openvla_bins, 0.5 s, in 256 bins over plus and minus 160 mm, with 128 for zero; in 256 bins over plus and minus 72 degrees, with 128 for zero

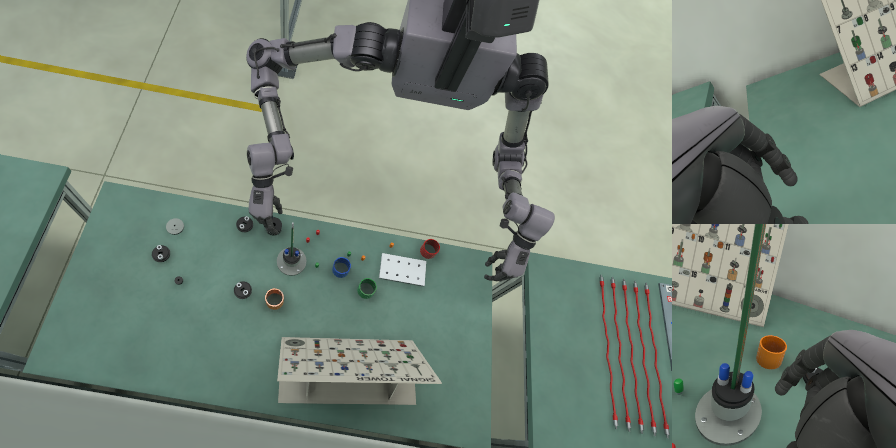R -189 -9 1424, 22 49 84, -25 86 -44, 39, tips 15 10 124, 24 83 126, 5 43 74, -11 40 66, -27 38 59. L 482 145 1411, -40 32 86, 6 -93 37, 14, tips 15 -26 125, 22 -67 126, 5 -43 74, -11 -40 66, -27 -37 59. Base. Camera 1452, 10 -40 -91

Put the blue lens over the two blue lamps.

216 154 132 131 127 121 127 128 127 128 128 130 128 128 128 128 128 128 128 128 128 128 128 128 128 128 128 128 38 128 128 128 128 128 128 128 128 128 128 128 128 128 128 128 128 128 128
